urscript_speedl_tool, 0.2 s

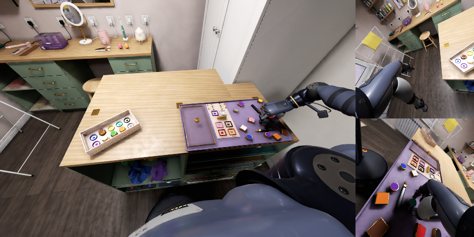R 457 510 382, 0 100 0, -100 0 5, 10, tips 15 28 124, 16 64 125, 6 43 71, -10 40 63, -21 39 57. L -514 226 73, 0 100 0, 60 0 -80, 96, tips 15 12 123, 21 -106 124, 4 -106 125, -13 -107 122, -28 -104 102. Camera 535, 0 78 62, 100 0 0

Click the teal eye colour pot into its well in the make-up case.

speedl(in_tool([0.002, 0.002, -0.046, 0.00, 0.00, 0.00]), a=5) # right
rq_move(255) # right
set_thumb([0.000, 0.006, -0.001]) # right
set_index([0.000, 0.000, 0.000]) # right
set_middle([-0.002, 0.000, -0.005]) # right
set_ring([0.000, 0.000, -0.005]) # right
set_little([-0.001, 0.001, -0.005]) # right
speedl(in_tool([0.000, 0.000, 0.000, 0.00, 0.00, 0.00]), a=5) # left
rq_move(0) # left
set_thumb([0.000, 0.000, 0.000]) # left
set_index([0.000, 0.000, 0.000]) # left
set_middle([0.000, 0.000, 0.000]) # left
set_ring([0.000, 0.000, 0.000]) # left
set_little([0.000, 0.000, 0.000]) # left
